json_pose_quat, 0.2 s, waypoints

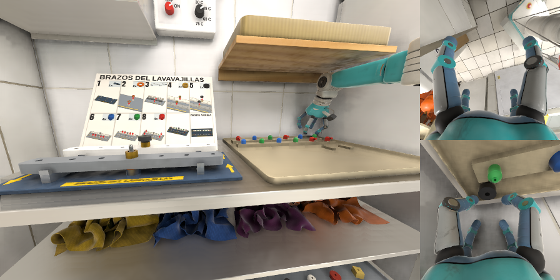R 439 -815 48, 34 -24 -91, 94 17 31, 56, tips 0 -35 123, 35 0 123, 0 35 123, -35 0 123. L 296 340 128, 0 0 -100, 0 -100 0, 126, tips 0 73 123, 73 0 123, 0 -73 123, -73 0 123. Base. Head -34 12. Camera 155 -53 132, 81 -55 -20, -56 -83 0
{"right": {"position": [0.439, -0.815, 0.048], "rotation": [0.214, 0.644, 0.734, 0.022], "gripper": 0.056, "thumb": [0.000, -0.035, 0.123], "index": [0.035, 0.000, 0.123], "middle": [0.000, 0.035, 0.123], "ring": [-0.035, 0.000, 0.123]}, "left": {"position": [0.296, 0.340, 0.128], "rotation": [0.000, 1.000, 0.000, -0.002], "gripper": 0.126, "thumb": [0.000, 0.073, 0.123], "index": [0.073, 0.000, 0.123], "middle": [0.000, -0.073, 0.123], "ring": [-0.073, 0.000, 0.123]}, "base": [0.000, 0.000, 0.000], "head": [-0.599, 0.203]}

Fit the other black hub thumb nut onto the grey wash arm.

{"right": {"position": [0.439, -0.817, 0.048], "rotation": [0.215, 0.643, 0.735, 0.016]}, "left": {"position": [0.295, 0.340, 0.127], "rotation": [0.000, 1.000, 0.000, -0.003]}}
